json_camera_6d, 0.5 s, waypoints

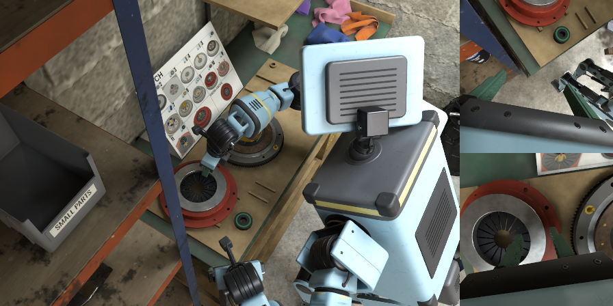R -67 44 1370, -22 46 86, 44 -74 51, 51. L 11 305 1107, -9 12 99, 98 -16 11, 110. Base. Camera 1237, 0 -57 -82
{"right": {"position": [-0.067, 0.044, 1.370], "rotation": [-0.873, -0.487, 0.039, 0.436, -0.740, 0.512], "gripper": 0.051}, "left": {"position": [0.011, 0.305, 1.107], "rotation": [-0.168, -0.981, 0.099, 0.982, -0.158, 0.106], "gripper": 0.110}, "base": [0.000, 0.000, 0.000]}

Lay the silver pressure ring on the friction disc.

{"right": {"position": [-0.074, 0.049, 1.352], "rotation": [-0.910, -0.388, -0.150, 0.242, -0.787, 0.567], "gripper": 0.057}, "left": {"position": [0.011, 0.305, 1.107], "rotation": [-0.168, -0.981, 0.099, 0.982, -0.158, 0.106], "gripper": 0.110}, "base": [0.000, 0.000, 0.000]}
